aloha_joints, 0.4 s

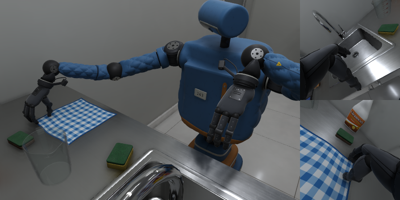R joints 73 44 -22 49 51 -74 -16, 687 -542 16, 0 0 -100, 100 2 0, 46, tips 17 15 124, 26 78 125, 6 78 124, -15 78 121. L joints 109 47 -69 127 76 -101 75, 472 175 167, 0 0 -100, -100 0 0, 96, tips 17 13 122, 29 -106 123, 6 -107 125, -18 -107 121. Torso joints 276. Camera 994 329 563, -67 -55 -51, -63 78 -1
[1.894, 0.820, -1.198, 2.216, 1.318, -1.771, 1.310, 1.00, 0.017, 0.013, 0.122, 0.029, -0.106, 0.123, 0.006, -0.107, 0.125, -0.018, -0.107, 0.121, 1.283, 0.767, -0.391, 0.859, 0.896, -1.295, -0.282, 0.48, 0.017, 0.015, 0.124, 0.026, 0.078, 0.125, 0.006, 0.078, 0.124, -0.015, 0.078, 0.121, 0.276]

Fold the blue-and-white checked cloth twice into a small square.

[1.895, 0.819, -1.198, 2.214, 1.318, -1.771, 1.310, 1.00, 0.017, 0.013, 0.122, 0.029, -0.106, 0.123, 0.006, -0.107, 0.125, -0.018, -0.107, 0.121, 1.259, 0.777, -0.385, 0.886, 0.902, -1.297, -0.273, 0.37, 0.017, 0.021, 0.124, 0.026, 0.072, 0.125, 0.006, 0.072, 0.125, -0.015, 0.071, 0.121, 0.276]
